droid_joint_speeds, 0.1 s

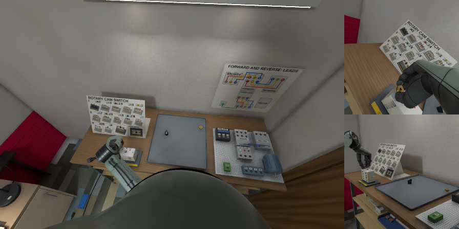R joints -60 5 100 -21 -74 35, 390 426 112, 0 1 -100, 91 42 0, 15, tips 20 40 148, 31 75 150, 8 75 149, -14 51 67. Torso joints 843. Base. Camera 103 15 952, 60 13 -79, 21 -98 0

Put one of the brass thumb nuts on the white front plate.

[-0.13, 0.07, -0.12, -0.31, -0.21, 0.63, 1.00, 0.000, 0.000, 0.000, 0.000, 0.000, 0.000, 0.000, 0.000, 0.000, 0.000, 0.000, 0.000, 0.000, 0.000, 0.000, 0.00]
